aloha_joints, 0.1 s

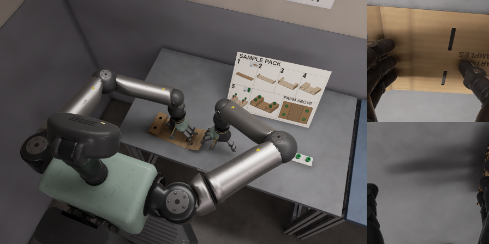R joints 98 46 -119 109 -66 -2 65, 475 -249 66, -1 1 -100, 6 100 1, 126, tips 0 -74 145, 23 74 146, 0 73 147, -23 73 147. L joints 85 1 -110 80 -69 -2 76, 488 -48 20, 0 -1 -100, 8 100 -1, 77, tips 0 48 145, 23 -47 146, 0 -47 146, -23 -48 146. Torso joints 807. Base. Camera -99 -364 1348, 43 21 -88, 36 -93 -5
[1.480, 0.009, -1.916, 1.397, -1.205, -0.035, 1.323, 0.61, 0.000, 0.048, 0.145, 0.023, -0.047, 0.146, 0.000, -0.047, 0.146, -0.023, -0.048, 0.146, 1.705, 0.796, -2.077, 1.900, -1.147, -0.027, 1.134, 1.00, 0.000, -0.074, 0.145, 0.023, 0.074, 0.146, 0.000, 0.073, 0.147, -0.023, 0.073, 0.147, 0.807, 0.000, 0.000, 0.000]

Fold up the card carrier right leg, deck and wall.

[1.464, 0.001, -1.932, 1.380, -1.198, -0.039, 1.314, 0.67, 0.000, 0.052, 0.145, 0.023, -0.050, 0.146, 0.000, -0.050, 0.147, -0.023, -0.050, 0.147, 1.698, 0.805, -2.118, 1.878, -1.112, -0.040, 1.100, 0.94, 0.000, -0.074, 0.144, 0.023, 0.072, 0.146, 0.000, 0.073, 0.146, -0.023, 0.071, 0.147, 0.803, 0.000, 0.000, 0.000]
